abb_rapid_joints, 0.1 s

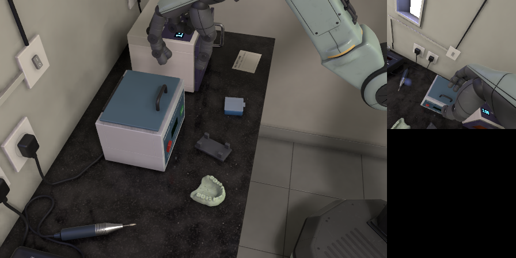R joints 42 29 111 -1 -102 11, 549 -388 299, 8 7 -99, 63 -77 0, 51, tips 20 21 149, 31 91 150, 8 91 150, -14 49 80. Torso joints 672. Camera 830 120 732, -35 -58 -74, -86 52 0
MoveAbsJ [41.9,29.0,110.8,-0.7,-102.5,10.6], vmax, fine, tool0;
g_MoveTo 50.5;
Set_thumb [19.6,21.5,148.8];
Set_index [31.0,91.2,150.0];
Set_middle [7.9,91.1,149.8];
Set_ring [-13.8,48.7,80.0];
Set_torso [672.2];

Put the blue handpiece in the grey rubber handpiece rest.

MoveAbsJ [37.3,30.7,108.6,-7.0,-102.1,18.5], vmax, fine, tool0;
g_MoveTo 50.7;
Set_thumb [19.7,21.2,148.8];
Set_index [31.2,91.1,150.2];
Set_ring [-13.3,48.4,80.0];
